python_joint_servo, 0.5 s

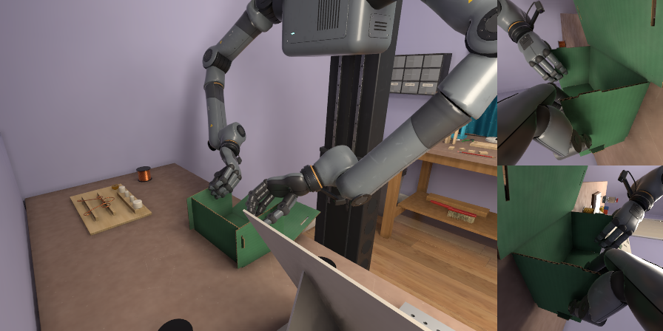R joints 25 53 -86 89 -97 -24 81, 419 -90 101, 82 3 -57, -4 100 -1, 15, tips 17 31 123, 25 62 125, 6 62 125, -14 63 121. L joints 27 56 -93 91 -88 -32 78, 413 119 103, 82 4 -58, -5 100 0, 15, tips 17 -31 124, 25 -62 125, 6 -62 125, -14 -62 121. Torso joints 913. Base. Camera 780 574 445, -56 -76 -34, -80 60 -2
right.servo_j([0.430, 0.932, -1.504, 1.552, -1.691, -0.418, 1.416])
right.gripper.move(0.015)
right.move_thumb(0.017, 0.031, 0.123)
right.move_index(0.025, 0.062, 0.125)
right.move_middle(0.006, 0.062, 0.125)
right.move_ring(-0.014, 0.063, 0.121)
left.servo_j([0.474, 0.984, -1.623, 1.590, -1.534, -0.555, 1.370])
left.gripper.move(0.015)
left.move_thumb(0.017, -0.031, 0.124)
left.move_index(0.025, -0.062, 0.125)
left.move_middle(0.006, -0.062, 0.125)
left.move_ring(-0.014, -0.062, 0.121)
torso.move(0.913)
base.move(0.000, 0.000, 0.000)

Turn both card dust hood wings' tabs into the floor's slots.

right.servo_j([0.520, 0.965, -1.465, 1.583, -1.572, -0.081, 1.548])
right.move_index(0.025, 0.062, 0.124)
left.servo_j([0.565, 1.037, -1.608, 1.641, -1.368, -0.252, 1.465])
left.move_thumb(0.017, -0.032, 0.124)
